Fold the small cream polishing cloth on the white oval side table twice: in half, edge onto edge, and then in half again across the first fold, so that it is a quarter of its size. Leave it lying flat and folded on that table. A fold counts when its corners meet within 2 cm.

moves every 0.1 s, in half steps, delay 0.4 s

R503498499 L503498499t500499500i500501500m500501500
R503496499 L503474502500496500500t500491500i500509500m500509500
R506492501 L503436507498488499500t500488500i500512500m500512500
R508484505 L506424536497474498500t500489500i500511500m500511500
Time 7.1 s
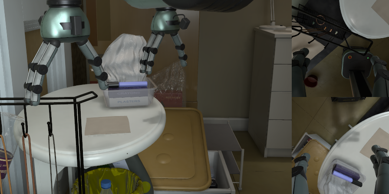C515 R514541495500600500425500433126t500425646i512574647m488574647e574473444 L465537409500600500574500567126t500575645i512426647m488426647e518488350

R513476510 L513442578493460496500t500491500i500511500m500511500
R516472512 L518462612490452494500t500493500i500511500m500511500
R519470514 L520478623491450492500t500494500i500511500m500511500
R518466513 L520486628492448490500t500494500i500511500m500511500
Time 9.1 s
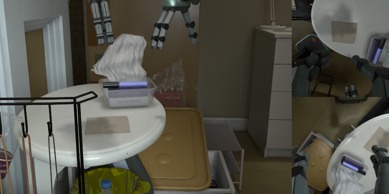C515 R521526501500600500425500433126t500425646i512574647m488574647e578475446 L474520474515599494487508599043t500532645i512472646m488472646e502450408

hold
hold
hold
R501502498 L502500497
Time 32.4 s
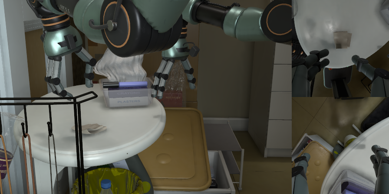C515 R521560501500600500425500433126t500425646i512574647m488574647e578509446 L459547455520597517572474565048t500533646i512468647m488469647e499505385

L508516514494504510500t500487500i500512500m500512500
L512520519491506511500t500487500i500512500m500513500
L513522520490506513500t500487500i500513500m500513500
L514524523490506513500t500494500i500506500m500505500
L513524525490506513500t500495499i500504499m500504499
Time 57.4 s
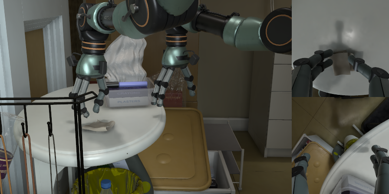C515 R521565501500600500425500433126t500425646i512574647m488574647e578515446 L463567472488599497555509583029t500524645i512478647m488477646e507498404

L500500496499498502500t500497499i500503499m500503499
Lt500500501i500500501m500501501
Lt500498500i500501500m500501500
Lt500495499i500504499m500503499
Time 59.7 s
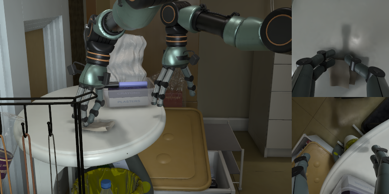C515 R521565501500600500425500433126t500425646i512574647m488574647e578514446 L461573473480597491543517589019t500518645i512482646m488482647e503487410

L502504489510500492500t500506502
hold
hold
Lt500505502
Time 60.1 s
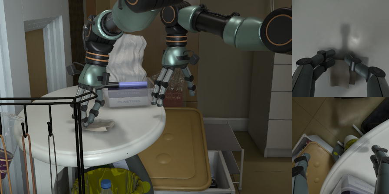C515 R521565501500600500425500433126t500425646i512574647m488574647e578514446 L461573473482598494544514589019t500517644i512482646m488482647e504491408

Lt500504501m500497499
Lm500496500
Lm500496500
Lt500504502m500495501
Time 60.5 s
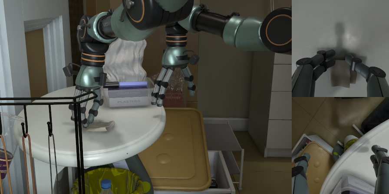C515 R521565501500600500425500433126t500425646i512574647m488574647e578514446 L461573472485599498544508589020t500519645i512482646m488482647e505496405

Lm500495501
Lm500495500
Lm500495500
Lm500496500
Lm500495500
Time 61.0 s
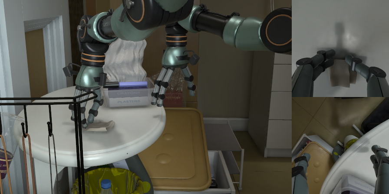C515 R521565501500600500425500433126t500425646i512574647m488574647e578514446 L461573472485599498544508589022t500519645i512482646m488478646e505496405

Lm500495500
Lm500495500
Lm500495500
Lm500495500
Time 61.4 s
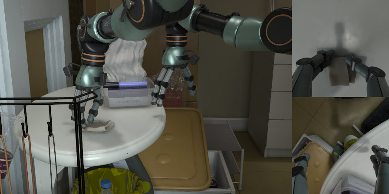C515 R521565501500600500425500433126t500425646i512574647m488574647e578514446 L461573472485599498544508589024t500519645i512482646m488473647e505496405

Lm500495500
Lm500496500
Lm500497500
hold
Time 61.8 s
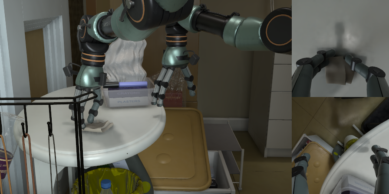C515 R521565501500600500425500433126t500425646i512574647m488574647e578514446 L461573472485599498544508589027t500519645i512482646m488468647e505496405

hold
L503502495506500490500
L501498494514500481500
L501494491518506478500
L503492492516514482500
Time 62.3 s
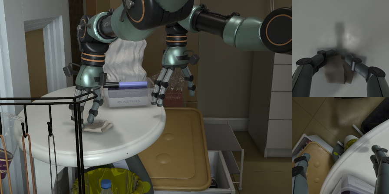C515 R521565501500600500425500433126t500425646i512574647m488574647e578514446 L461573472485599498544508589029t500519645i512482646m488463647e505496405

L506494494508522486500t500501500
L509496496501528494500
L510498495499532497500
L510498495500528500500
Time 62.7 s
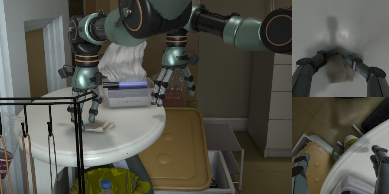C515 R521565501500600500425500433126t500425646i512574647m488574647e578515446 L461573472496600507546496589033t500522647i512482646m488463647e504500400

L506498494500518500500
hold
L501498498
hold
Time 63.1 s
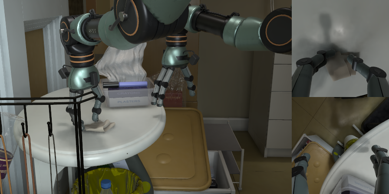C515 R521565501500600500425500433126t500425646i512574647m488574647e578515446 L463573471505599510562489578034t500523647i512482646m488463647e503501399

Lt500503499
Lm500499500
Lt500503499
Lt500505499m500498500
Lt500505499
Lt500506500
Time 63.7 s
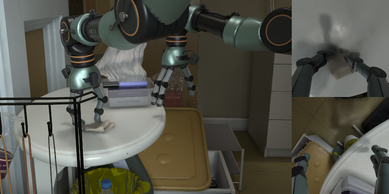C515 R521565501500600500425500433126t500425646i512574647m488574647e578515446 L463573471505599509567489573035t500524647i512482646m488463647e503501399

Lt500505500m500499500
hold
Lm500501500
hold
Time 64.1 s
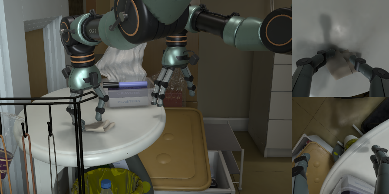C515 R521565501500600500425500433126t500425646i512574647m488574647e578515446 L463573471505599509567489573040t500529645i512482646m488462647e503501399

Lm500502500
hold
Lm500503500
Lm500501500
L503500502495496504500m500499500
L505502503492492509500
L507504504489494510500m500497500
L506506501490498508500m500499500
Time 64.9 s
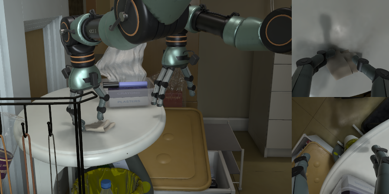C515 R521565501500600500425500433126t500425646i512574647m488574647e578515446 L463573471505599509567489573044t500534645i512482646m488464647e503501399

L503504499494500506500
Lm500500501
hold
hold
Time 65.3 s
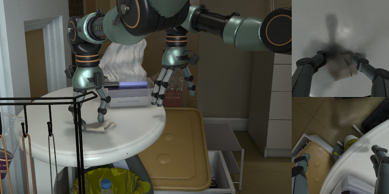C515 R521565501500600500425500433126t500425646i512574647m488574647e578515446 L464573472500600503565498576045t500534645i512482646m488462646e503498402

Lt500496501
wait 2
Lt500495500
Lt500495500
Lt500495500
Lt500495500
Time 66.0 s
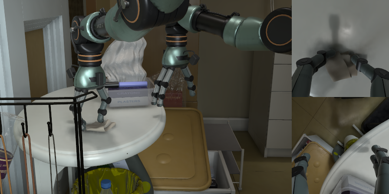C515 R521565501500600500425500433126t500425646i512574647m488574647e578514446 L464573472498600501565500576043t500531646i512482646m488461647e503496403

Lt500495500
Lt500495500
Lt500495500
Lt500495500m500500501
Lt500494500
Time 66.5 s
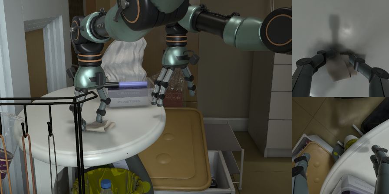C515 R521565501500600500425500433126t500425646i512574647m488574647e578514446 L464573472498600502565500576038t500526646i512482646m488461647e503496403

Lt500494499
hold
hold
Lt500499500
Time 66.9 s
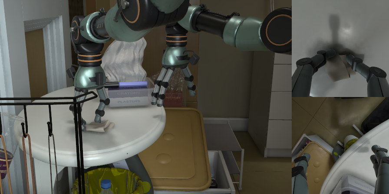C515 R521565501500600500425500433126t500425646i512574647m488574647e578514446 L464573472498600502565500576032t500521646i512482646m488461647e503496403

hold
hold
L502502497498500503500
L504502498495500508500
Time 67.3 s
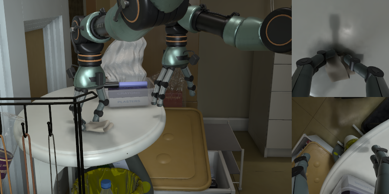C515 R521565501500600500425500433126t500425646i512574647m488574647e578514446 L464573472497600501565501576027t500516645i512482646m488462647e503496404

L502502497496500507500
hold
hold
Lm500507499
hold
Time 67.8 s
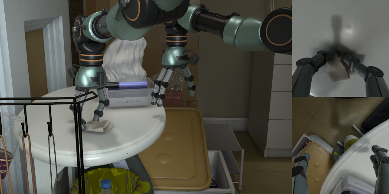C515 R521565501500600500425500433126t500425646i512574647m488574647e578514446 L464573472494600499565505576027t500515645i512482646m488462648e504495405

Lm500507499
Lm500506499
Lm500505500
Lm500505500
Lm500505500
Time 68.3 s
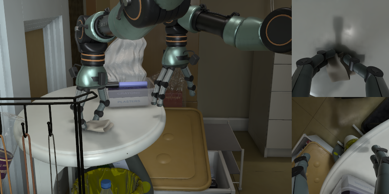C515 R521565501500600500425500433126t500425646i512574647m488574647e578514446 L464573472493600498565506576024t500515645i512482646m488467647e504495405

Lm500505500
Lm500504500
hold
hold
